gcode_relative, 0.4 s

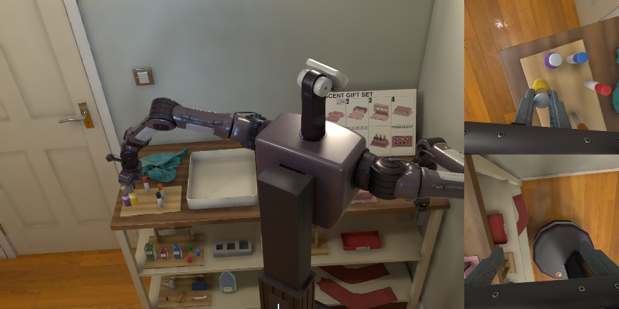R 359 -256 145, 0 0 -100, -81 -58 0, 110. L -91 758 136, -6 21 -98, 96 26 0, 19. Base. Camera -945 -507 1440, 60 50 -63, 58 -81 -9

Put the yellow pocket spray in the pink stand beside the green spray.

T1 G91 G1 X0.0 Y-0.4 Z-0.1
T2 G91 G1 X41.6 Y-24.8 Z64.9 A0.1 B-0.4 C-4.5 S10.8
